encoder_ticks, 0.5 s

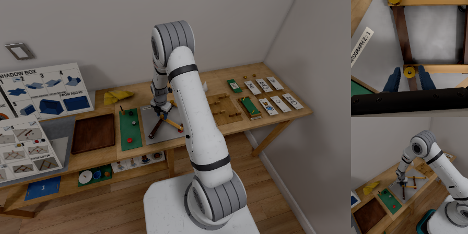R joints -8 48 106 0 26 52, 572 72 52, 0 0 -100, -70 -72 0, 38. Torso joints 580. Base. Head -14 53. Camera -4 132 803, 58 -14 -80, -24 -97 0
1957,2589,3260,2047,2343,2644,38,580,0,0,2048,1889,2651

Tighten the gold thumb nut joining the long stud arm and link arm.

1959,2589,3260,2048,2343,2225,38,580,0,0,2048,1890,2651
